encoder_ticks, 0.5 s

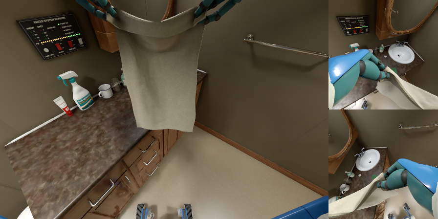R joints 107 72 -58 106 -83 86 -49, 539 -95 1394, 26 72 -64, 66 -62 -43, 0, tips 15 41 125, 22 51 126, 2 49 125. L joints 89 67 -33 105 86 -101 121, 548 142 1394, 26 -68 -69, -69 -63 36, 0, tips 15 -41 125, 22 -51 126, 5 -51 126. Torso joints 660. Base. Head 0 46. Camera 133 0 1452, 70 0 -72, 0 -100 0
3268,2872,1387,3258,1102,3029,1488,0,15,41,125,22,51,126,2,49,125,3060,2813,1674,3239,3027,900,3420,0,15,-41,125,22,-51,126,5,-51,126,660,0,0,2048,2048,2568

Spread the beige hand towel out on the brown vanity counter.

3292,2722,1333,3139,986,3002,1596,0,20,76,107,18,27,114,5,39,119,3084,2760,1580,3066,2821,1008,3105,0,19,-76,108,18,-28,114,5,-39,119,660,0,0,2048,2049,2568
